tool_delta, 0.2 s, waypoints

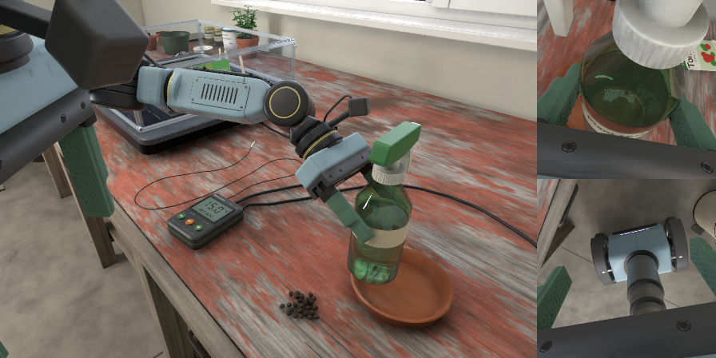R -141 159 165, 0 100 0, -9 0 -100, 110. L 146 319 394, 57 55 -61, -73 -1 -68, 74. Camera 458, -2 54 84, 100 3 0

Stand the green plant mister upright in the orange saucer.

R500500499 L510482522503500499488
